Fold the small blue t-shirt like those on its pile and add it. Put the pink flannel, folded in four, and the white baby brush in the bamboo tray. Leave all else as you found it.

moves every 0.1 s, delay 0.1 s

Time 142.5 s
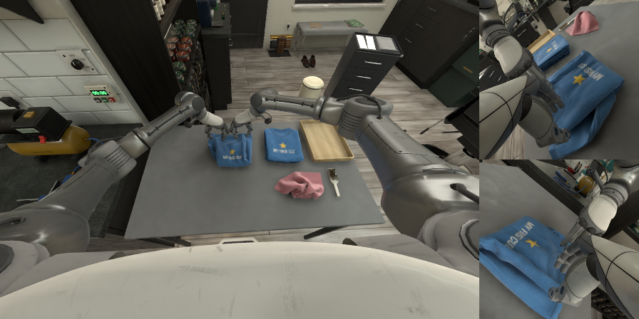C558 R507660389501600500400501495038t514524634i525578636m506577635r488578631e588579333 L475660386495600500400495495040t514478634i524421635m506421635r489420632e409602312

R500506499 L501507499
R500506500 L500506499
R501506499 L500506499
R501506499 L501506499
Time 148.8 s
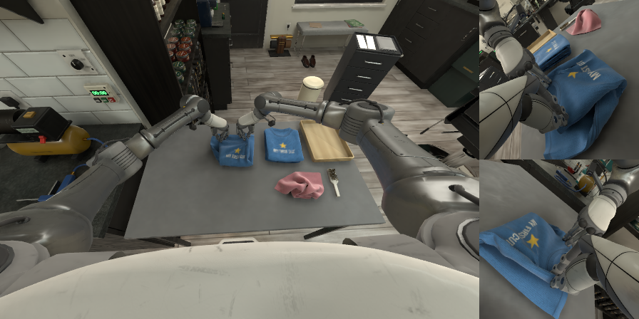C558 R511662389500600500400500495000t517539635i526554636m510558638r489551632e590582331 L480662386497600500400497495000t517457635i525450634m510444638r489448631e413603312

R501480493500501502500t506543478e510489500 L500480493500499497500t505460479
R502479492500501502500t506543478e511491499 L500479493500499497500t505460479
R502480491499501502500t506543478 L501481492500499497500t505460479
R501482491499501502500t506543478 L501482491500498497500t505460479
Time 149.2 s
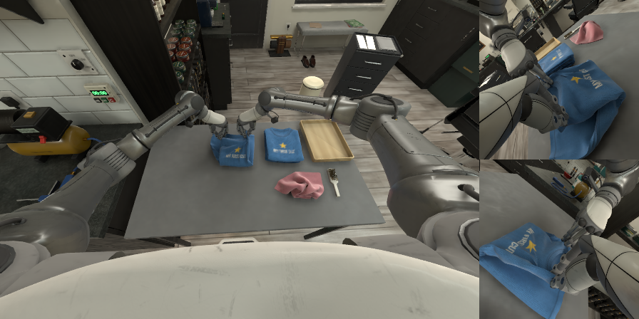C558 R512654387497600500400497496000t517540635i526554636m510558638r489551632e596577331 L480654384502600501400502494000t517457635i525450634m510444638r489448631e409603311

R501484491t506543478 L501484492t505460479
R501488492500501501500t506543478 L501488493500499498500t505460479
R501491494t506543478 L500491495t505460479
Rt506543478 Lt505460479
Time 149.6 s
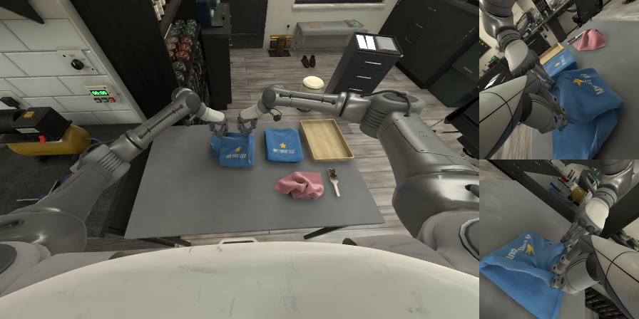C558 R512648384495600500400495498000t517540635i526554636m510558638r489551632e601574330 L481649381505600501400505492000t517457635i525450634m510444638r489448631e405603309

Rt506543478 L500498498t505460479
Rt506543478 Lt505460479
Rt506543478 Lt505460479
Rt506543478 Lt505460479
Rt506543478 Lt505460479
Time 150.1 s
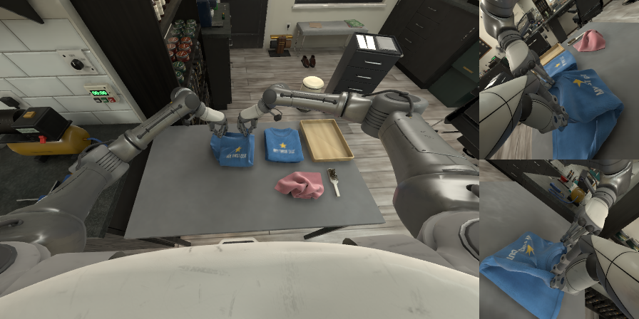C558 R512648384495600500400495498000t517540635i526553636m510558638r489551632e602574330 L481648380505600501400505492000t517456635i525450634m510444638r489448631e404603308

Rt506543478 Lt505460479
Rt506543478 Lt505460479
Rt506543478 Lt505460479
Rt506543478 Lt505460479
Rt506543478 Lt505460479
Rt506543478 Lt505460479
Rt506543478 Lt505460479
Rt506543478 Lt505460479
Rt506543478 Lt505460479
Rt506543478 Lt505460479
Rt506543478 Lt505460479
Rt506543478 Lt505460479
Rt506543478 Lt505460479
Rt506543478 Lt505460479
Rt506543478 Lt505460479
Rt506543478 Lt505460479
Rt506543478 Lt505460479
Rt506543478 Lt505460479
Rt506543478 Lt505460479
Rt506543478 Lt505460479
Rt506543478 Lt505460479
Rt506543478 Lt505460479
R500497497t506543478 L500498497t505460479
R500494493500501500500t506543478 L501495494500499500500t505460479
R501491488t506543478 L501491489t505460479
R501487484500501501500t506543478 L501486485500499500500t505460479
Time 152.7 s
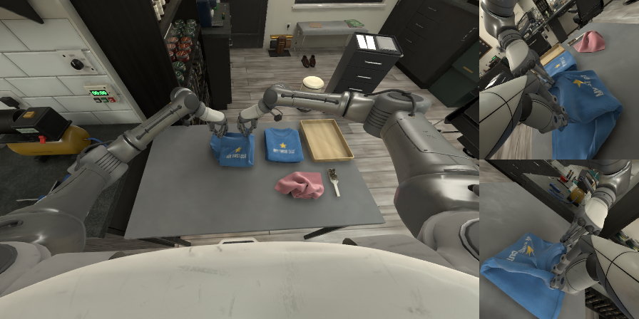C558 R512647382495600500400495499000t517540635i526553636m510558638r489551632e603573329 L481647379505600501401505491000t517456635i525450634m510444638r489448631e404603308

R502483481500502501500t506543478 L501483482500498499500t505460479
R502480480500502501500t506543478e514487496 L501481481500497499500t505460479
R502479480499502500500t506543478 L502479481t505460479e489495496
R502478481499503500500t506543478 L501478482499498499500t505460479
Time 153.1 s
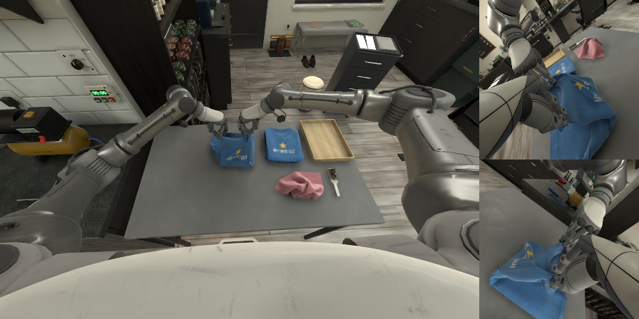C558 R513639375494600500400494502000t517540635i526553636m510558638r489551632e609569328 L481640372506600501401506488000t517456635i525450634m510444638r489448631e399603305

R501477482t506543478 L501477483499498499500t505460479
R501477484500502501500t506543478 L501477485499497499500t505460479
R501476485500502501500t506543478 L501476486t505460479
R501475485499503501500t506543478 L501475487500498500500t505460479
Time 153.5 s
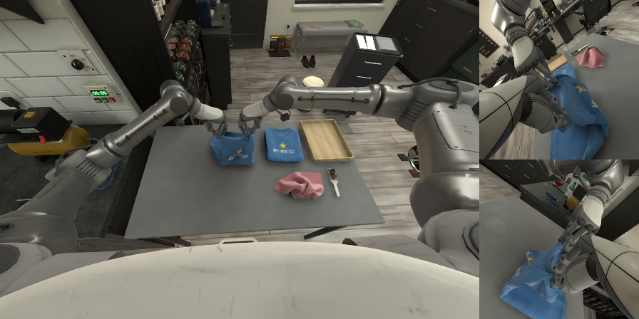C558 R514630368493600500400493505000t517540635i526553636m510558638r489551632e615563325 L482631366507600501402507484000t517456635i525450634m510444638r489448631e394601303

R500474486499503500500t506543478 L500474488500497500500t505460479
R500473488499502500500t506543478 L500473488499497500500t505460479
R500472489499502500500t506543478 L500473489499497500500t505460479
R501472491499503500500t506543478 L500472492t505460479
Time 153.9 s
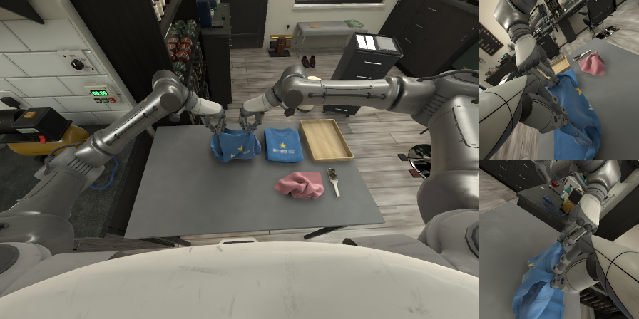C558 R514619363493600500401493509000t517540635i526553636m510558638r489551632e619557323 L482620361507600501402507480000t517456635i525450634m510444638r489448631e391598303

R500472494500503500500t506543478e503483499 L501472496500498500500t505460479
R500472497t506543478e500481501 L501472498500498500500t505460479
R499472499499501500500t506543478 L500472501499498500500t505460479
R499471502499501500500t506543478 L499471503t505460479
